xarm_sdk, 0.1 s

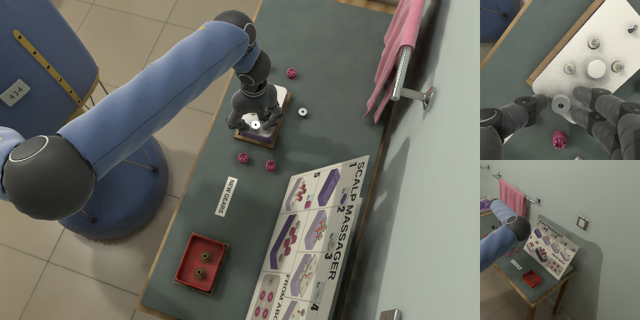R 678 205 87, -1 0 -100, 66 75 -1, 29, tips 0 -26 177, 15 25 178, -15 25 178. Camera 942 -239 1114, -23 30 -93, 87 48 -5
arm.set_servo_cartesian([677.7, 205.2, 87.0, -179.7, -0.2, 138.4])
arm.set_gripper_position(160)
arm.move_thumb(0.0, -26.2, 176.6)
arm.move_index(15.2, 24.8, 178.0)
arm.move_middle(-15.2, 25.0, 177.8)

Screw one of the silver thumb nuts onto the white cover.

arm.set_servo_cartesian([680.0, 203.6, 86.9, -179.7, -0.3, 162.4])
arm.move_thumb(0.0, -26.3, 176.6)
arm.move_index(15.2, 25.6, 178.0)
arm.move_middle(-15.2, 25.5, 177.8)
